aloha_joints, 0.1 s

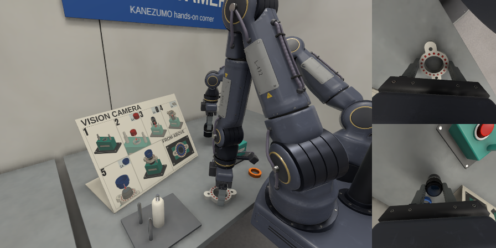R joints -14 59 19 69 -38 67 -8, 555 3 107, 1 0 -100, -79 62 -1, 43. L joints -25 37 -32 143 -18 3 62, 266 207 14, 0 0 -100, -72 69 0, 73. Torso joints 575. Base. Camera -56 605 486, 73 -55 -40, -59 -80 3
[-0.438, 0.647, -0.567, 2.503, -0.308, 0.060, 1.083, 0.66, -0.236, 1.035, 0.326, 1.210, -0.664, 1.166, -0.138, 0.39, 0.575, 0.000, 0.000, 0.000]

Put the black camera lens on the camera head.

[-0.435, 0.657, -0.565, 2.502, -0.308, 0.051, 1.083, 0.57, -0.177, 0.991, 0.441, 1.308, -0.742, 1.188, -0.537, 0.30, 0.577, 0.000, 0.000, 0.000]
